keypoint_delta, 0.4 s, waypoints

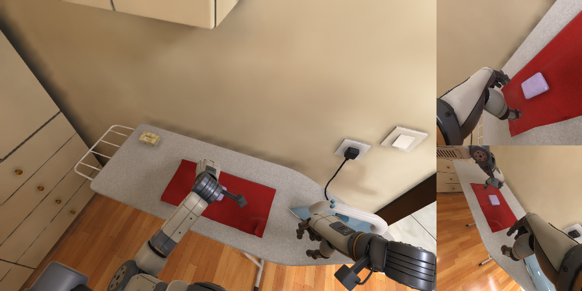R 225 582 146, -19 98 -8, -34 1 94, 14, tips 15 26 124, 15 68 126, 7 43 74, -10 40 66, -21 39 59. L -35 685 370, -30 95 11, -29 2 -96, 74, tips 15 -2 124, 21 -91 126, 4 -92 125, -13 -92 122, -28 -93 108. Camera 1664, 1 79 61, 100 -1 0

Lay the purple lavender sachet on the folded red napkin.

R500500500501499496498499504t500500500i499500500m500500500r500500500l500500500 L347447478521506489508507492t500500500i500500500m500500500r500500500l500501501
